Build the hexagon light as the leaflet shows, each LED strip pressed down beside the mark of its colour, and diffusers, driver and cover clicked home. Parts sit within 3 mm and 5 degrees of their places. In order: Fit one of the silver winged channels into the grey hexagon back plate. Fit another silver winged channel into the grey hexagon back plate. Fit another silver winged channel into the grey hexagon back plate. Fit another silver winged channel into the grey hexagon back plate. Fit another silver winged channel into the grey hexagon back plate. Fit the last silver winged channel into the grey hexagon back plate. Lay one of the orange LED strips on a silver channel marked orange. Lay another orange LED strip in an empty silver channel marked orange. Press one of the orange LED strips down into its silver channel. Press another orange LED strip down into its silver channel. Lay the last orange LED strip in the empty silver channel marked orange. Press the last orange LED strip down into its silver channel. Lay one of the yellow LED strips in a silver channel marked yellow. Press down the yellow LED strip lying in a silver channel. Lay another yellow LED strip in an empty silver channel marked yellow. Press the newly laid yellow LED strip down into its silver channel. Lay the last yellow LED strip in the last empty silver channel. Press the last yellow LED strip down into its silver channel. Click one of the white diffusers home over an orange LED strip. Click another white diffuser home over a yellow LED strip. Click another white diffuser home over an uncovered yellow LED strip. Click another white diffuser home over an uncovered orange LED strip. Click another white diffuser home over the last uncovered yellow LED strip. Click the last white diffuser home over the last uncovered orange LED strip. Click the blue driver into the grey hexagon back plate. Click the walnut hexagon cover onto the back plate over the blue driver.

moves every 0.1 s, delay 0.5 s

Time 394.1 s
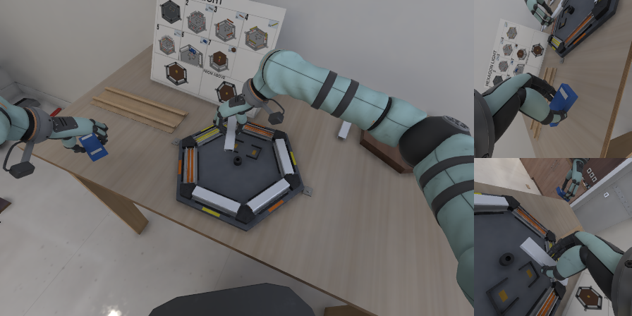C554 R497603347499600505401499511020t513523605i518556605m504557605e583567308 L417601334481596523424500436031t513482604i518439605m503439605e375575247 E492546

R484505487500496500500
R489506490500497501500
R493505493
R496504496
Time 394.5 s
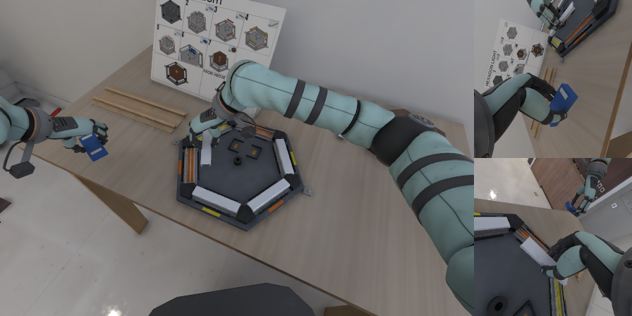C554 R482605338500600506400500500020t513523605i518556605m504557605e572569310 L417601334481596523424500436031t513482604i518439605m503439605e375575247 E492546

R499503498
R501501499500499500500
hold
hold
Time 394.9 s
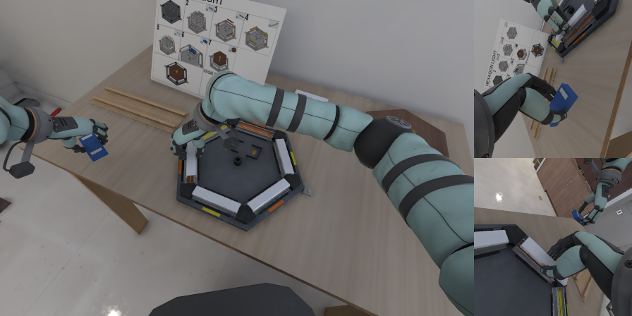C554 R474608332500600506400500494020t513523605i518556605m504557605e566571310 L417601334481596523424500436031t513482604i518439605m503439605e375575247 E492546

hold
hold
Rt502506498i499497499
R502499499 Lt500486497
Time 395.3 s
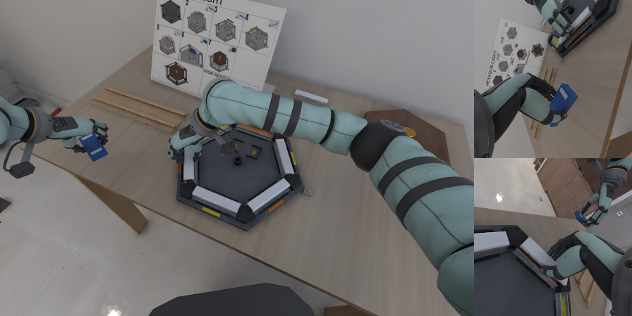C554 R473610331499600506400500493020t513523605i518556605m504557605e565572310 L417601334481596523424500436031t513482604i518439605m503439605e375575247 E492546

hold
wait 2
R501498499501499500500
R501499499502498500500
R501500499502498500500
